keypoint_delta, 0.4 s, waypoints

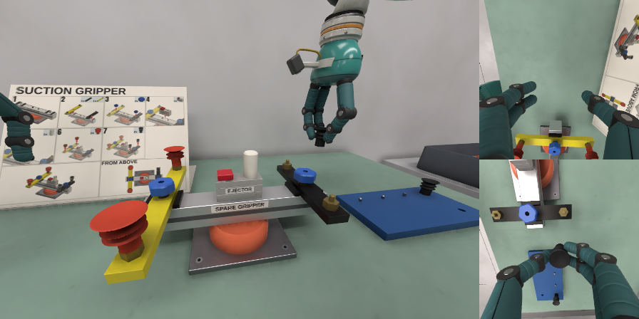R 163 58 313, 0 100 0, -17 0 99, 16, tips 0 -18 145, 12 15 147, -12 15 146. L -311 70 180, 0 100 0, -16 0 99, 69, tips 0 44 145, 12 -43 147, -12 -43 147. Base. Head -24 20. Camera 227, 0 34 94, 100 0 0

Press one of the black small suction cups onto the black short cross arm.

R441501501497501514502501486t500517493i500483493m500486494 L501500500497499500499500500t500500500i500500500m500500500 B500500500
